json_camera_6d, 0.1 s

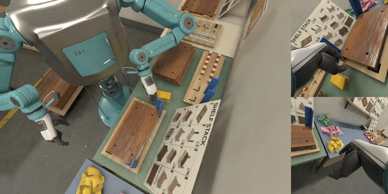R -347 161 648, 23 38 90, 18 89 -42, 47, tips 15 4 124, 15 89 126, 6 44 74. L 24 -5 779, 6 45 89, -53 -74 41, 13, tips 16 -32 125, 24 -60 125, 6 -59 126. Base. Camera 808, -6 -45 -89
{"right": {"position": [-0.347, 0.161, 0.648], "rotation": [0.957, -0.255, -0.136, 0.177, 0.889, -0.423], "gripper": 0.047, "thumb": [0.015, 0.004, 0.124], "index": [0.015, 0.089, 0.126], "middle": [0.006, 0.044, 0.074]}, "left": {"position": [0.024, -0.005, 0.779], "rotation": [-0.846, 0.497, -0.191, -0.529, -0.745, 0.407], "gripper": 0.013, "thumb": [0.016, -0.032, 0.125], "index": [0.024, -0.060, 0.125], "middle": [0.006, -0.059, 0.126]}, "base": [0.000, 0.000, 0.000]}

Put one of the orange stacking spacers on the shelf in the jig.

{"right": {"position": [-0.347, 0.161, 0.648], "rotation": [0.957, -0.256, -0.137, 0.177, 0.889, -0.422], "gripper": 0.047, "thumb": [0.015, 0.004, 0.125], "index": [0.015, 0.088, 0.125], "middle": [0.006, 0.044, 0.074]}, "left": {"position": [-0.016, 0.018, 0.771], "rotation": [-0.885, 0.437, -0.158, -0.461, -0.781, 0.420], "gripper": 0.000, "thumb": [0.016, -0.040, 0.123], "index": [0.023, -0.057, 0.124], "middle": [0.006, -0.054, 0.124]}, "base": [0.000, 0.000, 0.000]}
